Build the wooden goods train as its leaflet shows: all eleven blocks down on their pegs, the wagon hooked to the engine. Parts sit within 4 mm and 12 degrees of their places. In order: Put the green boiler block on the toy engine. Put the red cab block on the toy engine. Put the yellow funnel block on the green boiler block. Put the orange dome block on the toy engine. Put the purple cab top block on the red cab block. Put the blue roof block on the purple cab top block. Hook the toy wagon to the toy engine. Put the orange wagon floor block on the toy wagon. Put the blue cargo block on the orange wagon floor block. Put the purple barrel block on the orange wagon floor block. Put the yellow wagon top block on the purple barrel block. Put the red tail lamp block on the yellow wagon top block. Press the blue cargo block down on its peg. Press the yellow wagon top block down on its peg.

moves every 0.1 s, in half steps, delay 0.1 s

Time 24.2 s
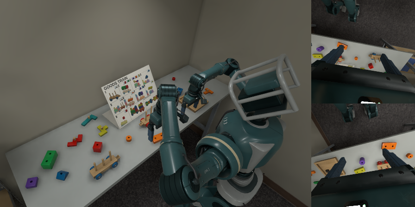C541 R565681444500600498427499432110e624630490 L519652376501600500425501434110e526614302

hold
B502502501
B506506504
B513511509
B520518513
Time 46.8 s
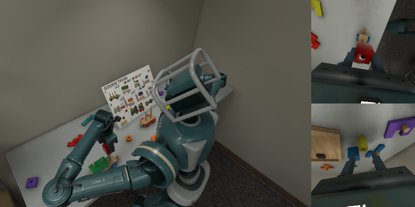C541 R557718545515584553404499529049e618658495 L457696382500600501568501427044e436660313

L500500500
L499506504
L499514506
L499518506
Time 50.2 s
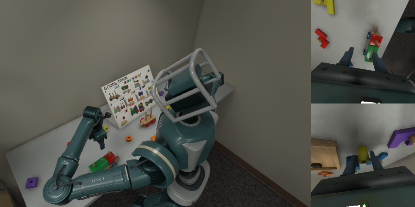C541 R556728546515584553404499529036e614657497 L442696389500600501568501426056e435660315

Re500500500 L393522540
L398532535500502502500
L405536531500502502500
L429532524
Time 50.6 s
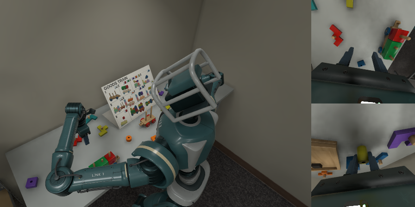C541 R556728546515584553404500529028e614658497 L421700396501600501567500426056e433661323

R500496500 L458532514500502502500
R498480498 L483522504
R497462497 L494510501
R497454497
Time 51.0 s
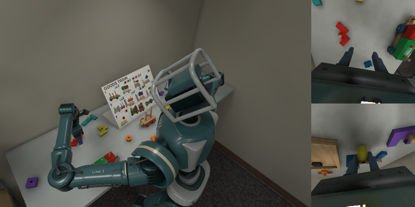C541 R556726545515584553404499529028e614657497 L413705399500600500566500425056e433663328

R500456498
R500474498
R500490498
hold
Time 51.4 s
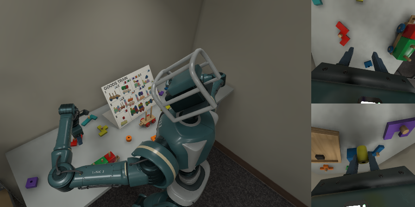C541 R556719545515584552404499529028e616657495 L413705399500600501566500425056e433663328

hold
R490488492500494500500
R478476479500486500500
R460472457500474500500
R446478439500468500500
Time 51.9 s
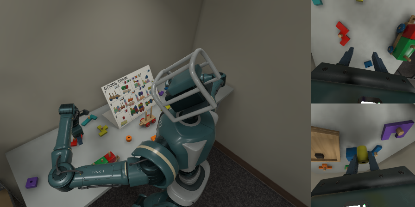C541 R553716543513584553403499524028e617657495 L413705399500600501566500425056e433663327

R434478426500464500500
R427480423500462500500
R427484421500460500500
R429490421498460500500
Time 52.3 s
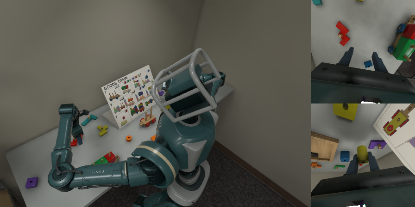C541 R541711529499584555400499499028e614657497 L413705399500600501566500425056e433663327

R428490417498460502500
R426488415498462502500e447484527 Le498500500
R424488414500462500500
R426488417500460500500
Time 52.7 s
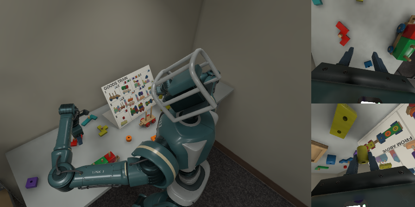C541 R526709512484584552404499471028e606655501 L413705399500600501566500425056e433663328

R427488419500460500500
R427482419500460500500
R430484417500460500500
R432486416498460500500e420478511
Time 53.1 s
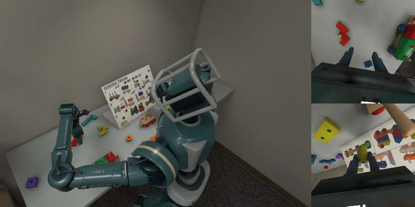C541 R510706495470584546416500446028e590651507 L413705399500600500566501425056e433663328

R435488412498460502500e415476504
R438484409500460502500e412478500
R442484408500460500500e415478496
R446484411500462500500
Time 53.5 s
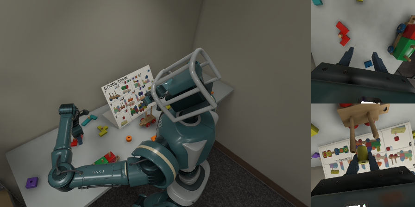C541 R496703476458584535435499424028e572646508 L413705399500600501566501425056e433663327

R444486410500462500500
R444488408498460500500
R448490407498460500500
R451488406500460502500
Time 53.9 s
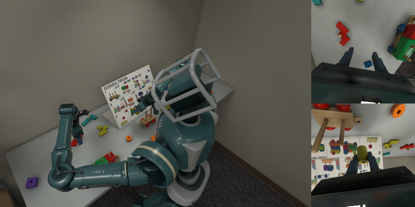C541 R485700457451584522459500409028e554643505 L413705399500600501566500425056e433663328

R451486404500460502500e424482465
R449486403500462500500
R451486404500462500500
R454488402498460500500
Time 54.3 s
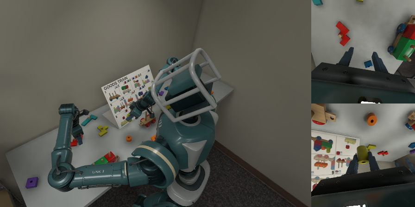C541 R474697437446584507486500401028e537639498 L413705399500600501566501425056e433663328

R454486400498460502500
R452486398500460502500
R453486396500460500500
R456486401500460500500 L500500500
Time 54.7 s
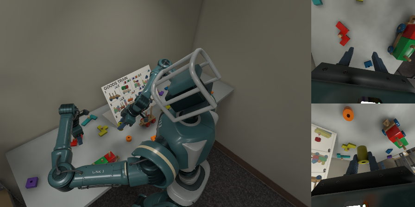C541 R464695417446584492515499401028e524639489 L413705399500600500566500425056e433663328

R457490403498460502500
R459494403498460502500
R462496402500462500500
R462496400500462500500
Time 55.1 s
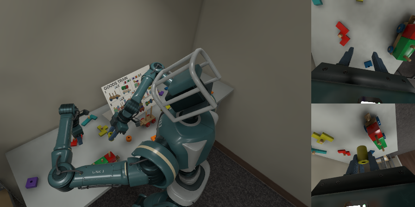C541 R455693396451584476542499409028e512640477 L413705399500600500566500425056e433663328

R464504402500462500500
R469514416500466502500
R480526442500472502500
R490530471498482500500
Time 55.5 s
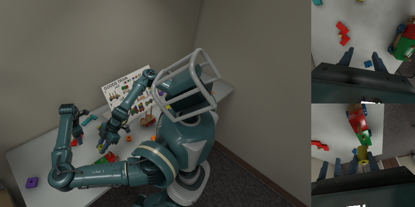C541 R448694376459584465565499424028e503643463 L413705399500600501566500425056e433663328

R495522493498490500500
hold
hold
hold
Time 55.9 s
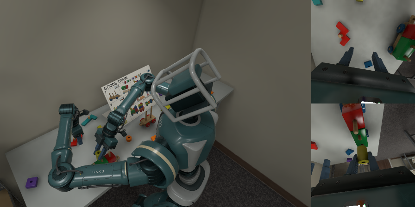C541 R446698372462584460571499430028e502647461 L413705399500600501566500425056e433663328

hold
hold
R486500487
R473502474
R470506469
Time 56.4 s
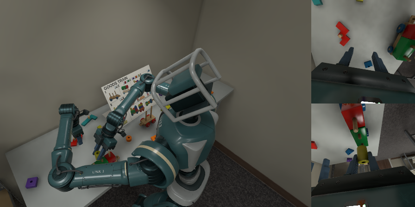C541 R445698371463584460571499430028e501647460 L413705399500600501566500425056e433663328

R474510476
R486512487
R495514497
R500518500
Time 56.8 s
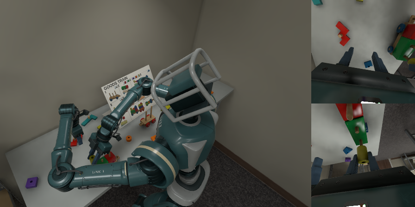C541 R440700366463584460571499430028e499649453 L413705399500600501566500425056e433663328

R502522500
R502518500
hold
R500500500
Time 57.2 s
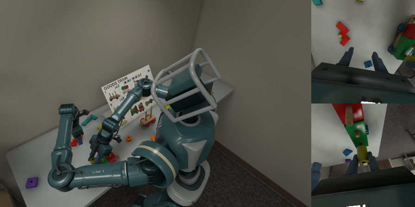C541 R440704367462584460571499430028e499651453 L413705399500600501566501425056e433663328

hold
R500500500
R500510500
R500520500
R500522498
R498518498500502500515
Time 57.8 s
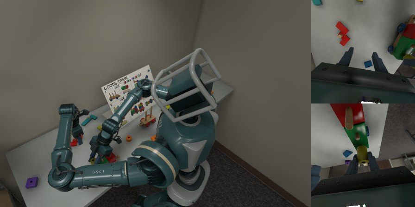C541 R440706367462584460571499430028e499652453 L413705399500600501566500425056e433663328

hold
R500504500
hold
hold
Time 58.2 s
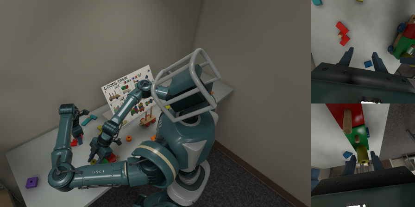C541 R440708366462584461571499429043e498653453 L413705399500600501566501425056e433663328

hold
R502478500
R503458503
R507446516502510498500
R510448531503522497503
